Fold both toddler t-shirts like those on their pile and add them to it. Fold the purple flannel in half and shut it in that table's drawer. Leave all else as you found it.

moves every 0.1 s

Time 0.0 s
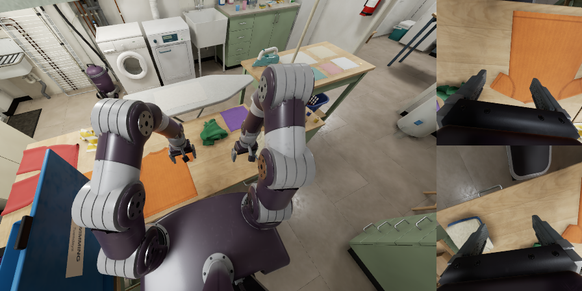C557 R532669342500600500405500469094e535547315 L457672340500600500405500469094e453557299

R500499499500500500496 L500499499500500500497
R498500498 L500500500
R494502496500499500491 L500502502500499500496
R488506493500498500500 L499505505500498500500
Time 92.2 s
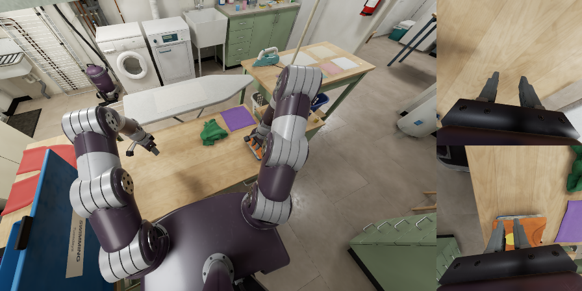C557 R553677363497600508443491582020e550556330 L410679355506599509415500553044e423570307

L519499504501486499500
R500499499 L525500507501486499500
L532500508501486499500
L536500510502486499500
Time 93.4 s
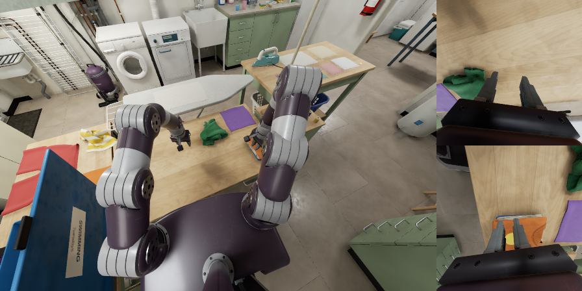C557 R553677363496600508443491582020e549556329 L452682369502599516400502496049e449572313

L528508511502490498500
L528510513502490498495
L527512514502490498500
L526513514502491498500
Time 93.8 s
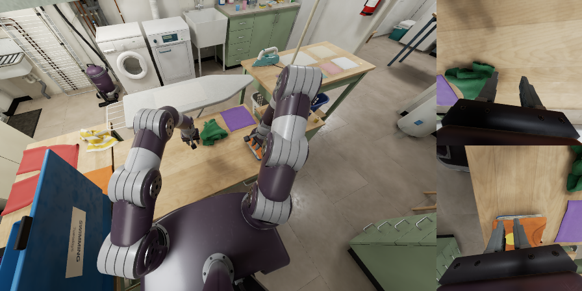C557 R553677363496600508443491582020e549556329 L464686375501598519402504481046e456579316

L524515513502491497500
L522515512502490497500
L519513511502490498500
L516511510502490498500
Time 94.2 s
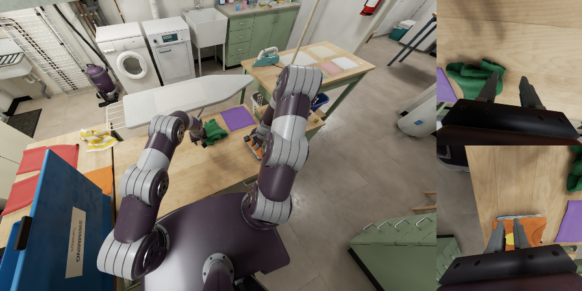C557 R553677363496600508443491582020e549556329 L473692381501598521406508467046e462588318

L511508507502491498500
L506505504502491498500
L502501501
L500500499501498499500
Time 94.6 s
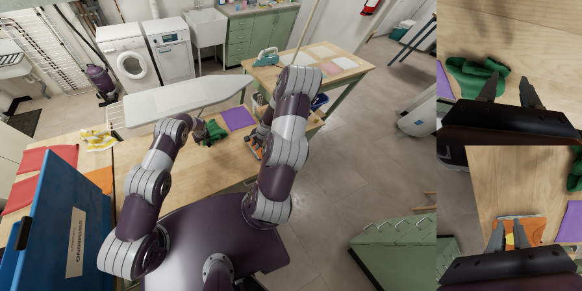C557 R553677363496600508443491582020e549556329 L475695383501597522410510458046e464592319

hold
hold
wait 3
L499498498
hold
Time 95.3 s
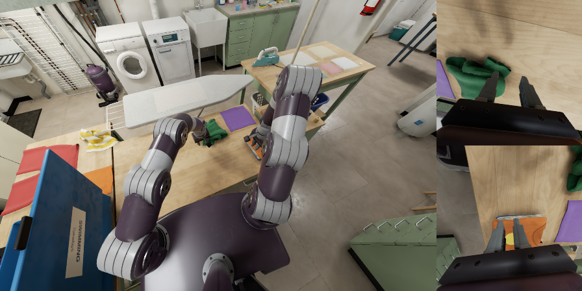C557 R553677363496600508443491582020e549556329 L475694383501597523410511458046e464591319

L499499499
hold
hold
L499501500500505501500
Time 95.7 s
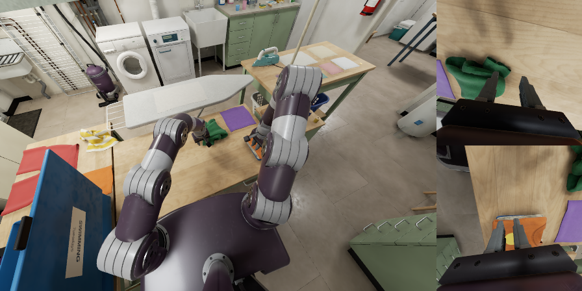C557 R553677363496600508443491582020e549556329 L475695383501597523410510458046e464591319

L500504503499511502500
L501508506499513502500
L502511508499513501500
L502513509500513501500
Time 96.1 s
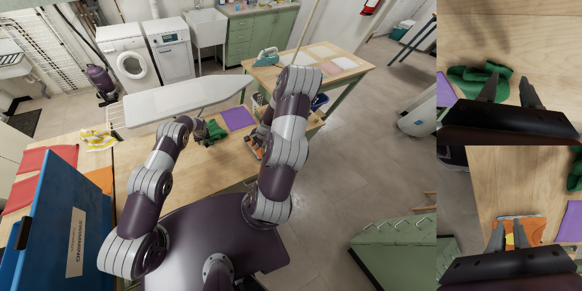C557 R553677363496600508443491582020e549556329 L476699386503598521403508476046e464597321

L502514509500514501500
L501513507499514502500
L501512504499512502500
L500511502500508501500
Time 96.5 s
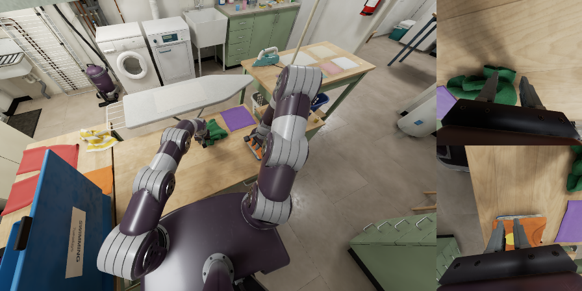C557 R553677363496600508443491582020e549556329 L477704389504598518400505494046e463607322

L500511499499503500500
L499510499
L499509499499500499500
L499509499499500499500
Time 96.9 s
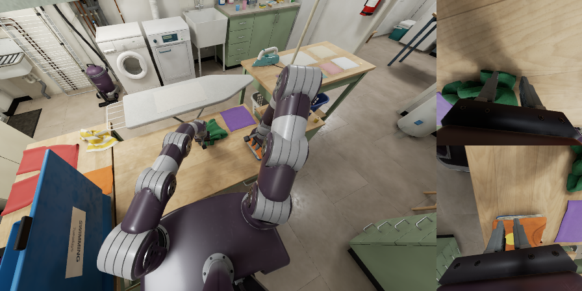C557 R553677363496600508443491582020e549556329 L476709389504599516400505495046e463613322

L500508498498500500500
L500505498
L500503499499500500500
L499501499
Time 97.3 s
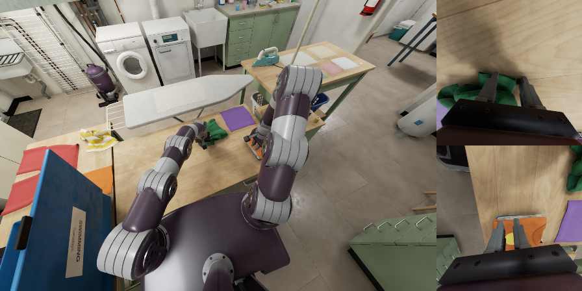C557 R553676363496600508443491582020e549556330 L477711389504599514400505495046e463618322

hold
hold
L500501499500500500493
L501501499500500500486
hold
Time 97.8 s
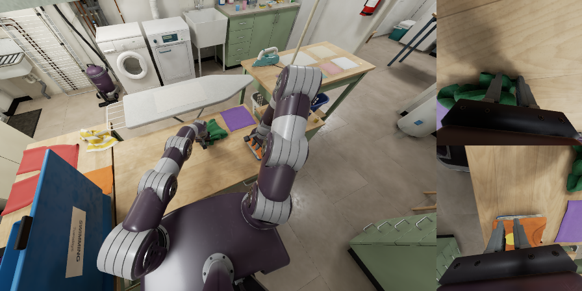C557 R553677363496600508443491582020e549556330 L477711389504599514400505495032e463619322

L501501498500500500494
L502501498
L502501498500500500493
hold
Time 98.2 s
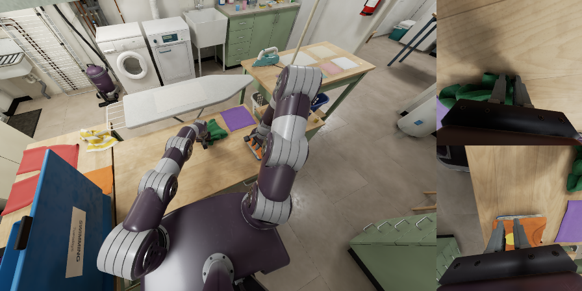C557 R553677363496600508443491582020e549556330 L478711389504599514400505495019e463620322

L501501498500500500494
L501501498
L501501498500500500496
L502501498
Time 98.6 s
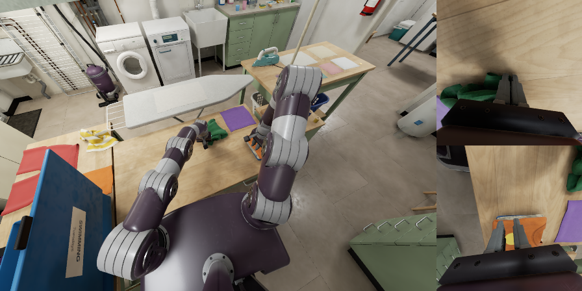C557 R553677363496600508443491582020e549556330 L478711389504599514400505495007e464620322

L501501498500500500495
L501501498
L501501498
hold
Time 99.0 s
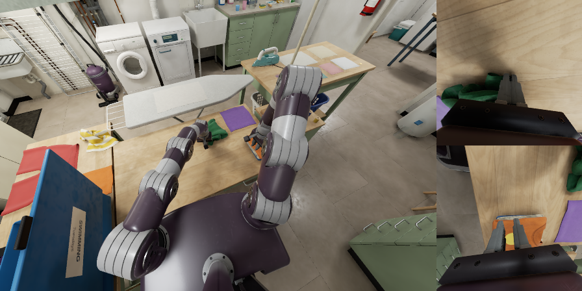C557 R553677363496600508443491582020e549556330 L479711389504599514400505495004e464620322

hold
hold
L499500496500501501500
L498497494500503502500
L496494491500504502500
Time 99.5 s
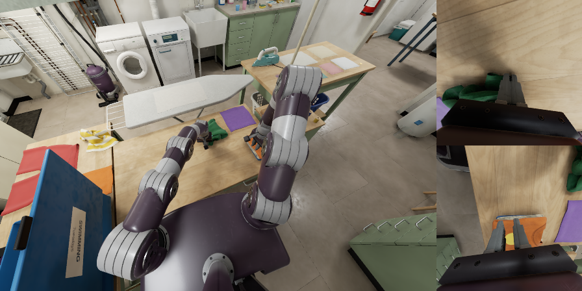C557 R553677363496600508443491582020e549556329 L479711389503599514400504496004e464618322

L493490488500504502500
L492486485500503503500
L491484484500503503500
L491483483500503503500
